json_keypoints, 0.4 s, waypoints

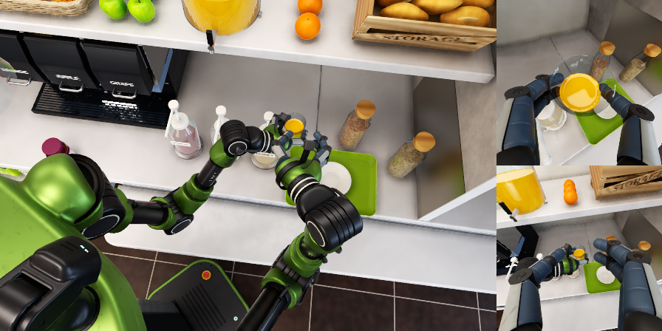R 536 61 704, 68 59 -43, 66 -75 -1, 42, tips 0 -30 146, 12 29 147, -12 29 146. L 655 186 448, 82 20 -53, 23 -97 0, 51, tips 0 36 145, 12 -31 146, -12 -33 146. Camera 233 -151 1402, 22 31 -92, 80 -60 -1
{"right": {"points": [455.2, -10.4, 756.0, 516.0, 84.4, 704.1, 556.9, 37.5, 703.8], "thumb": [0.0, -30.1, 145.5], "index": [11.5, 29.1, 146.7], "middle": [-11.5, 29.3, 146.5]}, "left": {"points": [555.9, 162.7, 511.7, 662.9, 152.0, 447.7, 646.3, 220.8, 447.5], "thumb": [0.0, 36.2, 145.3], "index": [11.5, -30.5, 145.7], "middle": [-11.5, -32.8, 145.8]}}

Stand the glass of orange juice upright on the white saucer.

{"right": {"points": [453.6, -23.7, 753.6, 516.4, 70.6, 703.2, 556.9, 22.9, 703.3], "thumb": [0.0, -29.8, 145.6], "index": [11.5, 29.6, 146.6], "middle": [-11.5, 29.8, 146.5]}, "left": {"points": [590.6, 92.1, 435.0, 694.8, 83.9, 369.6, 683.9, 139.3, 369.6], "thumb": [0.0, 6.9, 137.7], "index": [11.5, -6.7, 137.8], "middle": [-11.5, -6.1, 137.4]}}
